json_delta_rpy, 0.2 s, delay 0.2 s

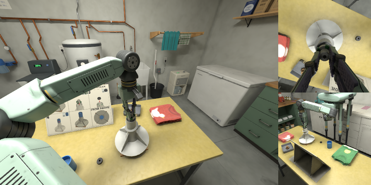R 591 -69 1045, 0 0 -100, -35 94 0, 21. Base. Camera 243 -23 1365, 83 -22 -52, -25 -97 0

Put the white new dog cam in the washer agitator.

{"arm": {"position": {"x": 0.2, "y": -0.5, "z": -3.5}, "grip": 0.13}}
